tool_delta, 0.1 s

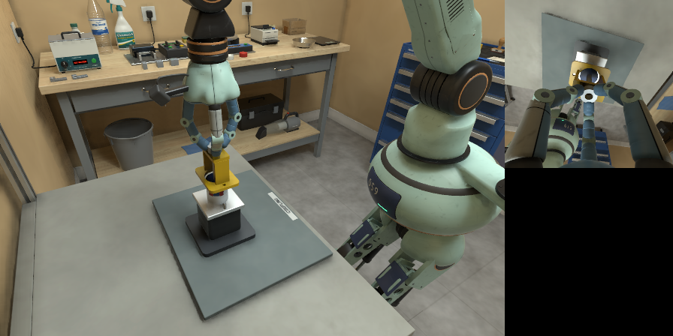R -64 269 467, 0 100 1, -24 -1 97, 19, tips 0 -17 145, 15 8 145, -16 9 145. Base. Camera 497, 1 56 83, 100 -2 0

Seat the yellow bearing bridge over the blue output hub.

R500500504500500500485t500521488i473485481m527484480 B500500500
